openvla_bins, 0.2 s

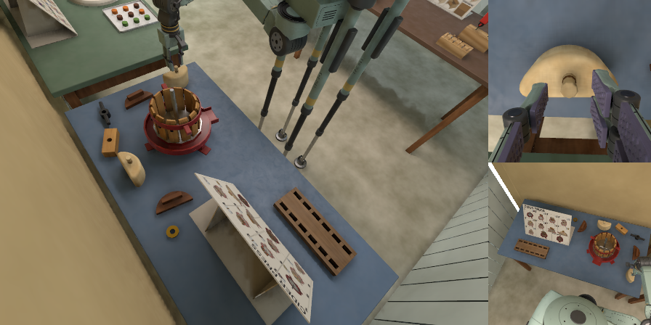R -289 -420 1030, -12 50 86, -76 52 -40, 40. Base. Camera 840, 12 -49 -86

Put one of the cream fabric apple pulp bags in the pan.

126 134 139 130 129 126 86 128 128 128
